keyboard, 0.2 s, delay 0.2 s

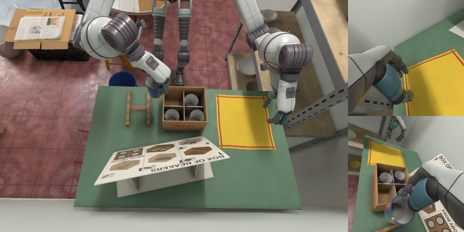R -33 625 394, 2 100 0, 84 -2 -55, 0, tips 22 49 152, 30 65 154, 5 63 154. L 444 705 322, 1 100 0, -18 0 98, 50, tips 21 -23 153, 30 -94 155, 5 -94 155. Base. Camera 835, 4 92 39, 100 -4 0

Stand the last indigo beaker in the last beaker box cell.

R> d26 l1
